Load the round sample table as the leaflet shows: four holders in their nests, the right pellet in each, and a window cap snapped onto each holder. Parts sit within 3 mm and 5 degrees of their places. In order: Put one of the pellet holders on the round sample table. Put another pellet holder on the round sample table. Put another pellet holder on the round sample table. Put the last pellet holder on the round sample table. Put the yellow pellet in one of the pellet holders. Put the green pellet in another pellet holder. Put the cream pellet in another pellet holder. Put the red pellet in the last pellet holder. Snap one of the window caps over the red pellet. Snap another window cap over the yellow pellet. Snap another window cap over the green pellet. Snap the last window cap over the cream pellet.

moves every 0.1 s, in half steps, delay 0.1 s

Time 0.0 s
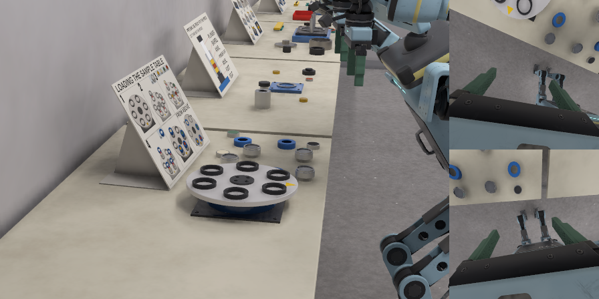C518 R587606791500600501501499600110e590576864 L581601692500600499500501600110e654563676

hold
R500494500e494506496 L500494500e498502494
R502480500e484508490 L502480500e496498486
R502464500e482502486 L502464500e494486484
R502452500500500502500e488490484 L502452500500500502500e494474488
R500448500e492482484 L500448500e494468492
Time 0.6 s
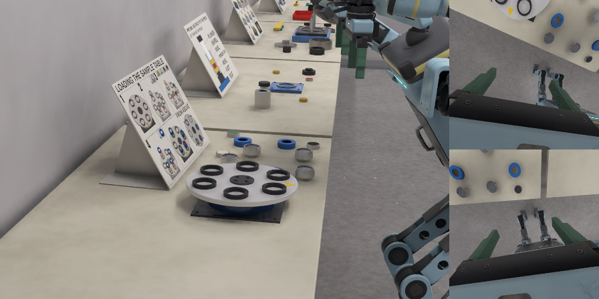C518 R587600791500600500500500600110e588576863 L581595692499600499500501600110e653562674

R500452500e494478486 L500450500e494464496
R500458500e498474490 L500456500e494464496
R498462500e502468496 L500460500e496464496
R498468500e502466500 L498470500500500498500e496466494
R498484500500500498500e500480502 Le494478494
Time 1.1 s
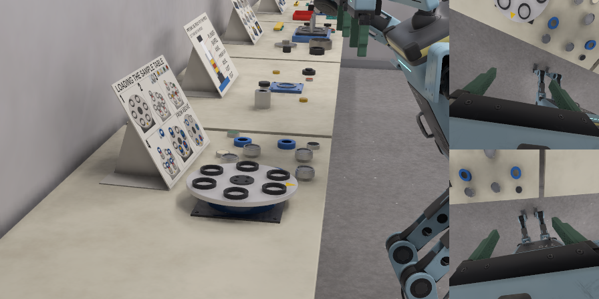C518 R587588791499600500501500600110e587570860 L581582692499600499500501600110e652553673

R498498500 L496500500
R498504500
hold
hold
hold
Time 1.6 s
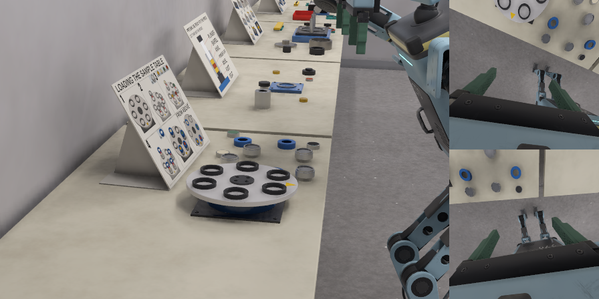C518 R586587791500600500501500600110e587567860 L580582692500600499500501600110e651550672

B500501500
B502503500
B503506500
B505510500
B506513500
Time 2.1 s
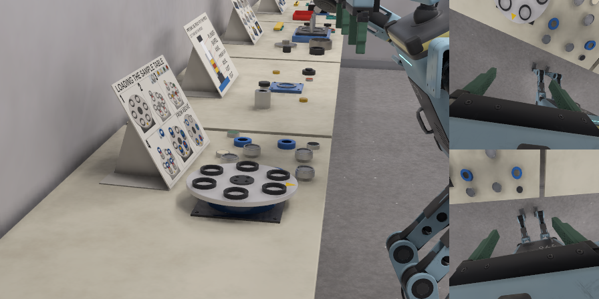C518 R586587790500600500501500600110e586567859 L580581690500600499500501600110e650550671

B507516500
B508519500
B510521500
B512523500
B513526499
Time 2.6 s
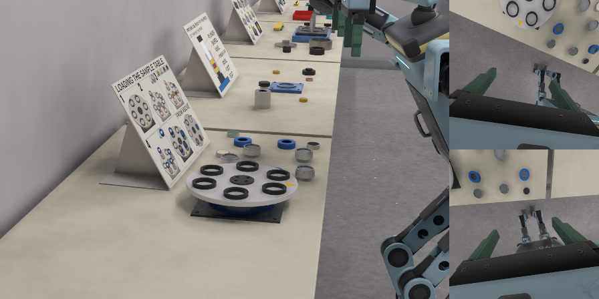C518 R581587780500600500501500600110e582567850 L575581680500600499500501600110e646550662

R498500500 B513529499
B514531500
L502500498 B515532500
B516534500
B517536500
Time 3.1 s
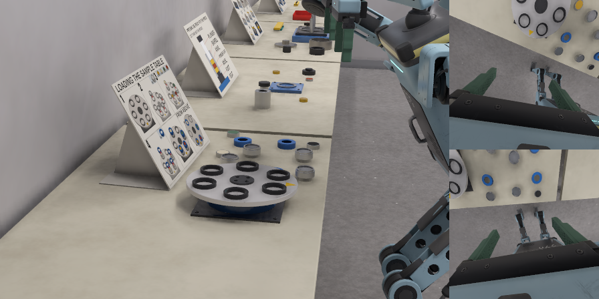C518 R573587764500600500501500600110e574567834 L567581664500600499500501600110e639550646

B518537500
B518538499
B518539499
B518539500
B519540500
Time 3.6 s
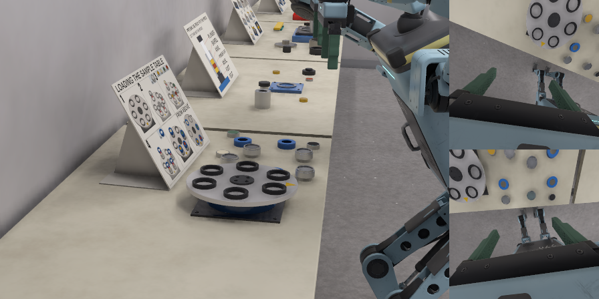C518 R563587744500600500501500600110e565567814 L557581644500600499501501600110e629550626

B519540500
B519540499
B518539499
B518538500
B518538500
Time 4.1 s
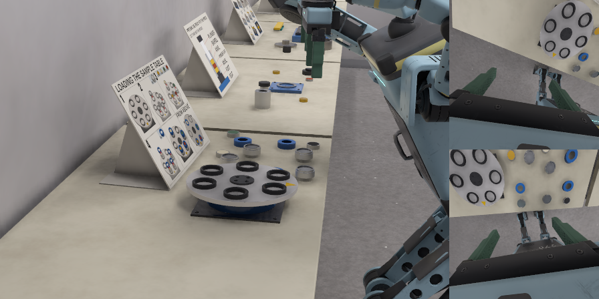C518 R553587722500600500501500600110e555567793 L547581623500600499501501600110e618550605

B517537500
B516535499
B516533500
B515532500
B514530500
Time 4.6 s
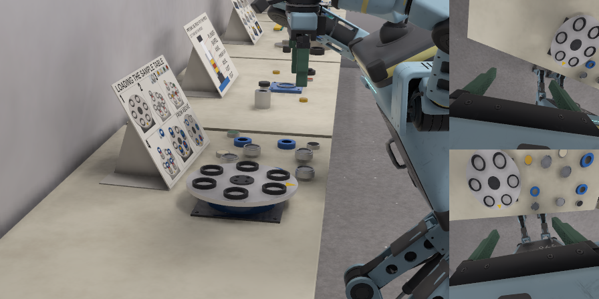C518 R544587703500600500501500600110e545567774 L538581604500600499501501600110e609550586

B513528499
B512526500
B511523500
B510520500
B508517500
